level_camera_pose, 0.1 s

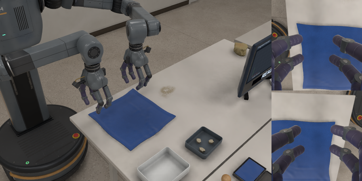R -164 742 868, 0 100 0, -70 0 72, 56, tips 22 -39 176, 22 36 175, -22 36 175, -22 -36 175. L 3 742 1029, 0 100 0, 69 0 -72, 56, tips 22 39 175, 22 -36 175, -22 -36 175, -22 36 175. Camera 1579, 0 61 79, 100 0 0
R459685467500600500430500572056t500500500i500500500m500500500r500500500 L501686507500600500569500428056t500500500i500500500m500500500r500500500

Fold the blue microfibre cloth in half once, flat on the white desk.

R459685467500600500431500572059t500499500i500503500m500503500r500497500 L501686507500600500569500428059t500500501i500497500m500497500r500503500
